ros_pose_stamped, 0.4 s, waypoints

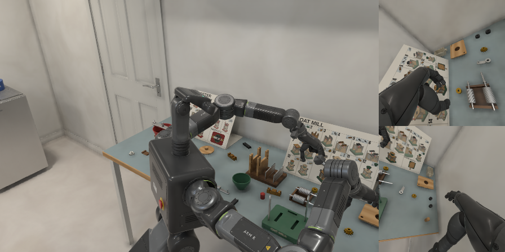R 459 -380 271, 0 0 -100, 100 0 0, 96, tips 13 -27 114, 21 122 114, 4 122 115, -13 123 111, -29 119 91. L 637 20 173, -1 0 -100, -79 61 1, 38, tips 15 -20 124, 24 -73 126, 7 -73 125, -10 -40 66, -22 -39 60. Base. Camera -252 -918 991, 28 84 -46, 94 -35 -6
right_pose: {position: {x: 0.4593, y: -0.3804, z: 0.2710}, orientation: {x: 0.706, y: 0.709, z: 0.002, w: 0.000}}
right_gripper: {position: 0.0960}
right_thumb: {thumb_x: 0.0131, thumb_y: -0.0274, thumb_z: 0.1137}
right_index: {index_x: 0.0213, index_y: 0.1216, index_z: 0.1141}
right_middle: {middle_x: 0.0042, middle_y: 0.1221, middle_z: 0.1148}
right_ring: {ring_x: -0.0126, ring_y: 0.1227, ring_z: 0.1115}
right_little: {little_x: -0.0287, little_y: 0.1187, little_z: 0.0905}
left_pose: {position: {x: 0.6374, y: 0.0199, z: 0.1727}, orientation: {x: 0.443, y: -0.896, z: -0.002, w: 0.002}}
left_gripper: {position: 0.0383}
left_thumb: {thumb_x: 0.0149, thumb_y: -0.0199, thumb_z: 0.1239}
left_index: {index_x: 0.0236, index_y: -0.0730, index_z: 0.1256}
left_middle: {middle_x: 0.0067, middle_y: -0.0734, middle_z: 0.1248}
left_ring: {ring_x: -0.0102, ring_y: -0.0401, ring_z: 0.0658}
left_little: {little_x: -0.0216, little_y: -0.0388, little_z: 0.0595}
base: {forward: 0.0000, left: 0.0000, turn_left: 0.000}

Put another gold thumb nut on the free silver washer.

right_pose: {position: {x: 0.4597, y: -0.3807, z: 0.2716}, orientation: {x: 0.705, y: 0.709, z: 0.002, w: 0.000}}
right_thumb: {thumb_x: 0.0150, thumb_y: -0.0282, thumb_z: 0.1129}
right_index: {index_x: 0.0213, index_y: 0.1218, index_z: 0.1133}
right_ring: {ring_x: -0.0125, ring_y: 0.1223, ring_z: 0.1118}
right_little: {little_x: -0.0289, little_y: 0.1186, little_z: 0.0906}
left_pose: {position: {x: 0.6647, y: -0.0029, z: 0.0502}, orientation: {x: 0.421, y: -0.907, z: 0.000, w: -0.002}}
left_gripper: {position: 0.0386}
left_thumb: {thumb_x: 0.0148, thumb_y: -0.0200, thumb_z: 0.1239}
left_index: {index_x: 0.0236, index_y: -0.0737, index_z: 0.1255}
left_middle: {middle_x: 0.0067, middle_y: -0.0734, middle_z: 0.1249}
left_ring: {ring_x: -0.0102, ring_y: -0.0404, ring_z: 0.0658}
left_little: {little_x: -0.0214, little_y: -0.0388, little_z: 0.0596}
base: {forward: -0.0001, left: 0.0001, turn_left: 0.000}
